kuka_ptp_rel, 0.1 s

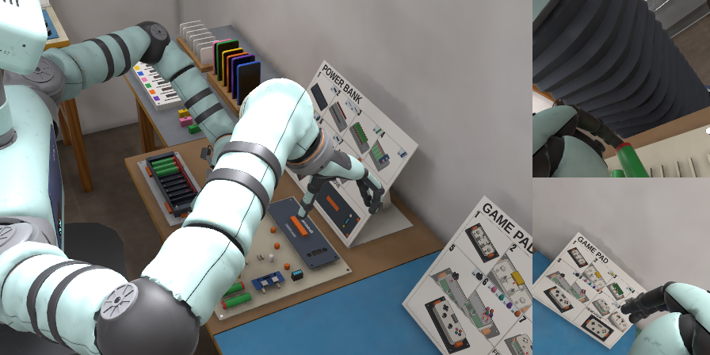R joints 112 80 -77 110 -120 95 -151, 478 -223 489, 0 0 -100, 100 0 0, 81, tips 13 -10 103, 18 89 104, 3 89 105. L joints 75 60 -107 96 -68 65 48, 345 225 62, 0 1 -100, 75 66 1, 41, tips 12 -1 105, 13 -74 105, 5 -37 55. Torso joints 315. Base. Camera 217 -818 1064, 20 75 -63, 97 -24 2

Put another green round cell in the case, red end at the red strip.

R: PTP_REL {A1 -0.05, A2 0.02, A3 0.00, A4 -0.06, A5 0.02, A6 -0.06, A7 -0.05}
L: PTP_REL {A1 -2.24, A2 4.40, A3 1.01, A4 2.04, A5 2.41, A6 -5.01, A7 5.33}
L: GRIP(26.4)
